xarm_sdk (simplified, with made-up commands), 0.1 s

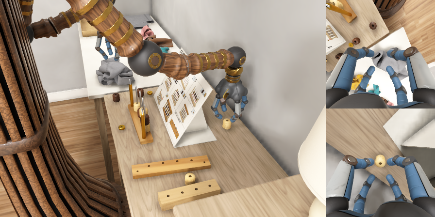R 739 -71 74, 5 6 -100, -1 100 5, 59, tips 0 -39 178, 39 0 179, 0 39 179, -40 0 179. L 307 406 214, 0 0 -100, -98 -21 0, 59, tips 0 39 179, 39 0 179, 0 -39 179, -39 0 179. Base. Camera 176 -1028 836, 22 80 -56, 96 -27 -2
right.set_servo_cartesian([739.3, -71.4, 74.0, 176.9, 2.7, -179.3])
right.set_gripper_position(257)
right.move_thumb(0.0, -39.3, 178.4)
right.move_index(39.0, -0.3, 179.1)
right.move_middle(0.0, 39.3, 178.7)
right.move_ring(-39.5, 0.1, 178.7)
left.set_servo_cartesian([306.7, 406.3, 214.3, 179.8, -0.1, -77.7])
left.set_gripper_position(256)
left.move_thumb(0.0, 39.1, 178.8)
left.move_index(38.7, 0.0, 179.0)
left.move_middle(0.0, -39.3, 179.0)
left.move_ring(-39.0, 0.0, 179.0)
base.move(0.0, 0.0, 0.0)

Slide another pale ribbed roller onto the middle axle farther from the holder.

right.set_servo_cartesian([739.0, -70.5, 72.1, 176.8, 3.1, -179.4])
right.move_thumb(0.0, -39.4, 178.4)
right.move_index(39.1, -0.3, 179.1)
right.move_middle(0.3, 38.9, 178.6)
right.move_ring(-39.6, 0.1, 178.7)
left.set_servo_cartesian([306.9, 406.4, 214.2, 179.9, -0.1, -77.7])
left.move_thumb(0.0, 39.0, 179.5)
left.move_index(38.8, 0.0, 179.3)
left.move_middle(0.0, -38.9, 178.3)
left.move_ring(-38.7, 0.0, 178.3)
base.move(-0.1, 0.0, 0.0)
